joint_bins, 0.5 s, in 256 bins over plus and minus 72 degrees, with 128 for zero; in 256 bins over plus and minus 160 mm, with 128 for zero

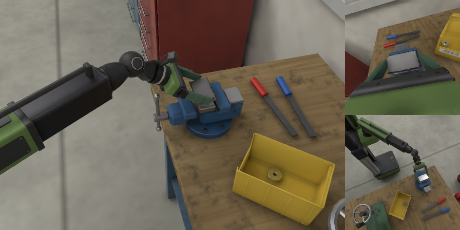R joints 60 189 -37 -44 46, 402 -827 1046, -1 -83 -56, -100 0 1, 100. Torso joints 689. Camera -307 -556 1776, 64 -16 -75, -25 -97 -1

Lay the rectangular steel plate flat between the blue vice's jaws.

129 139 139 121 120 199 128
